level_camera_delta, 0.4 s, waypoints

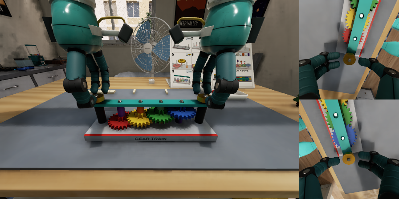R 115 90 188, 0 100 0, 21 0 98, 40, tips 0 -29 130, 12 28 131, -12 28 131. L -110 89 189, 0 100 0, 19 0 -98, 40, tips 0 29 129, 12 -28 131, -12 -28 130. Base. Head 0 26. Camera 170, 0 44 90, 100 0 0

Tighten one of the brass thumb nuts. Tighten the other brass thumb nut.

R514430492500500500501t500500500i500500500m500500500 L485433491500500500501t500500500i500499500m500500500 B500500500 E501500
